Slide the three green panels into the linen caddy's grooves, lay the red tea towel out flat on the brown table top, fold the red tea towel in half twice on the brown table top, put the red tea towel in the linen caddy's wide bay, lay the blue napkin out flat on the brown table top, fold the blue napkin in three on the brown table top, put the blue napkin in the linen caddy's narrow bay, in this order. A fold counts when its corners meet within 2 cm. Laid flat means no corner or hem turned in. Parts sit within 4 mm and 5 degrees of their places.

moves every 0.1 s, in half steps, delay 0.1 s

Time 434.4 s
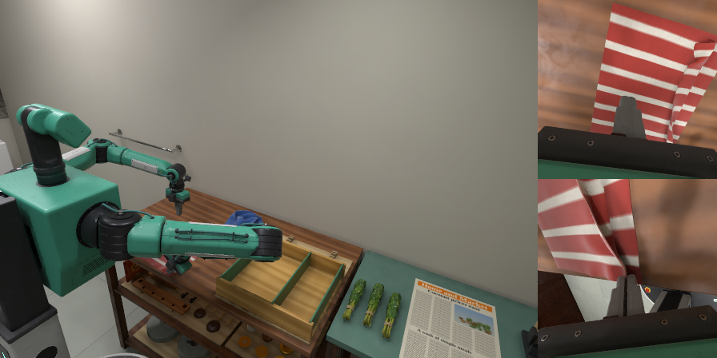C524 R411720506452582531569557455002e507634442 L405693575500600500586500450000e315622590

hold
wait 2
R494500501
hold
hold
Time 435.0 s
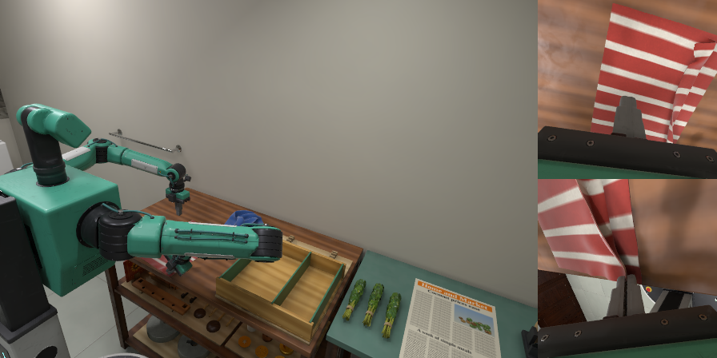C524 R411720506452582531568557455002e507634443 L405693575500600500586500450000e315622590

hold
hold
L498500497500496500500
L501502493500492500500
L500506488500484500500
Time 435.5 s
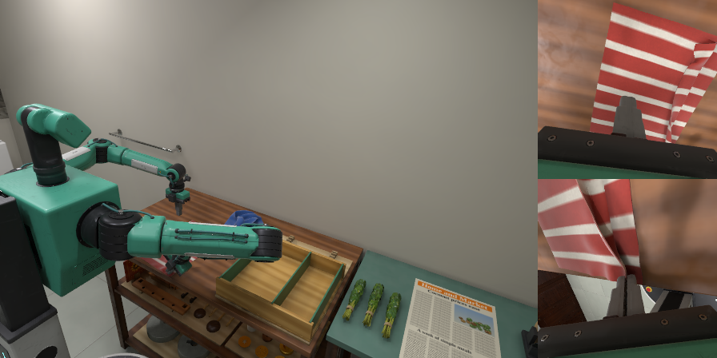C524 R411720506452582531568557455002e507634443 L405694575500600500587500451000e315622590

L502510483500478500500
L502512478500472500500
L502512476500468500500
L502514476500466500500
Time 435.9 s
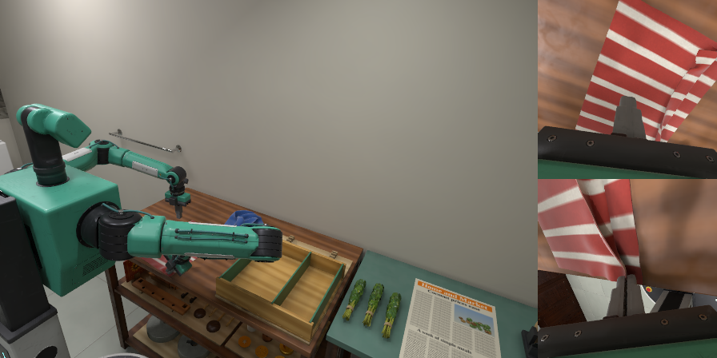C524 R411720506452582531568557455002e507634443 L406696571500600500595500467000e316623590

L505514476500466500500
L505514476499466498500
L502514476499466498500
R496498498 L501514474500466500500
